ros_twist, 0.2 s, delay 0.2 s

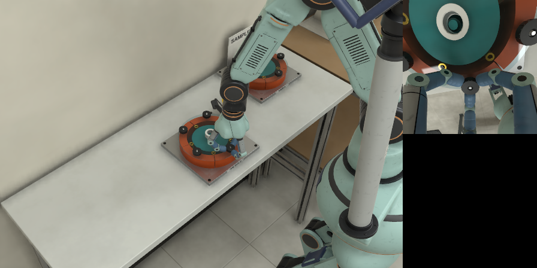R 317 151 892, 0 0 -100, -78 -63 0, 21, tips 0 -18 132, 17 9 132, -15 9 132. Base. Camera -186 945 1932, 42 -55 -72, -79 -61 1

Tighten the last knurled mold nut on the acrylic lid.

twist: {linear: {x: 0.000, y: 0.000, z: 0.000}, angular: {x: 0.00, y: 0.00, z: 0.00}}
gripper: {position: 0.030}
thumb: {thumb_x: 0.000, thumb_y: -0.026, thumb_z: 0.003}
index: {index_x: 0.023, index_y: 0.014, index_z: 0.003}
middle: {middle_x: -0.022, middle_y: 0.014, middle_z: 0.002}
cmd_vel: {linear: {x: 0.000, y: 0.000}, angular: {z: 0.00}}
